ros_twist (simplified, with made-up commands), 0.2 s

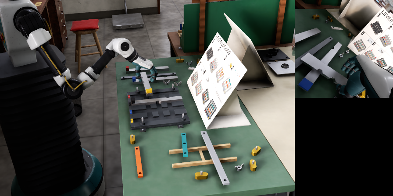R 489 -339 58, 0 0 -100, 94 -34 0, 41, tips 15 19 125, 21 75 125, 4 75 125, -12 75 122, -27 77 109. Base. Camera -228 -1739 877, 39 77 -51, 87 -48 -5

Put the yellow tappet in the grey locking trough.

twist: {linear: {x: 0.003, y: 0.004, z: -0.073}, angular: {x: -0.04, y: -0.03, z: 0.00}}
gripper: {position: 0.041}
thumb: {thumb_x: 0.000, thumb_y: 0.000, thumb_z: 0.000}
index: {index_x: 0.000, index_y: 0.000, index_z: 0.000}
middle: {middle_x: 0.000, middle_y: 0.000, middle_z: 0.000}
ring: {ring_x: 0.000, ring_y: 0.000, ring_z: 0.000}
little: {little_x: 0.000, little_y: 0.000, little_z: 0.000}
cmd_vel: {linear: {x: 0.000, y: 0.000}, angular: {z: 0.00}}
